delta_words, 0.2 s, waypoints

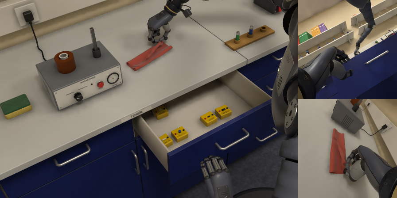R -23 895 1279, -6 100 -1, -95 -6 -31, 0, tips 18 38 106, 19 51 108, 7 45 63, -10 43 56, -22 42 51. L 142 979 708, -17 34 92, 6 94 -34, 32, tips 15 -23 124, 21 -70 125, 4 -70 125, -12 -70 122, -27 -72 109. Camera 1093, -5 69 72, 100 7 0

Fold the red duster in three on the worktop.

R right 9 near 3 tipnear 1 cw 8 tipleft 2 open 1t501507497i501495497m500500500r500501500l501499500 L right 0 close 1t500500500i500500500m500500500r500501500l500500500
